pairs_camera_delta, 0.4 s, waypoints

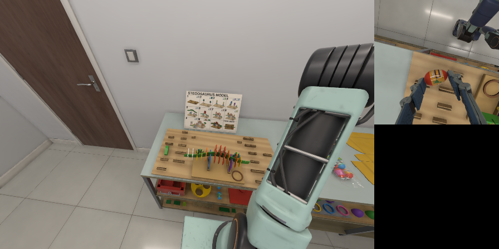R 474 263 639, 1 73 69, -93 27 -27, 55. Base. Camera 735, 0 -73 -68

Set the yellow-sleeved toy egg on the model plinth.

position x=-31 y=-12 z=-5 rotation rx=-0.2 ry=-18.9 rz=-17.1 grip=-4 | base forward=+0 left=+0 turn_left=+0.0
